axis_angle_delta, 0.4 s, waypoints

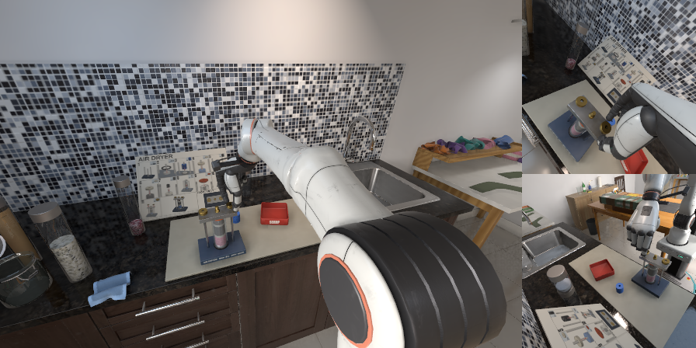R 640 98 197, -2 1 -100, 92 39 -2, 22, tips 21 36 176, 21 97 178, 9 61 105, -14 57 94, -30 56 84. Camera 30 136 618, 86 -20 -46, -23 -97 0

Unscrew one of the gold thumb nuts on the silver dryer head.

position: -0.1 0.0 0.1; rotation: -0.03 -0.02 -1.00 27.0; gripper: 2.2; thumb: 0.0 0.0 0.0; index: 0.0 -0.1 0.0; middle: 0.0 0.0 0.0; ring: 0.0 0.0 -0.1; little: 0.1 0.0 -0.1
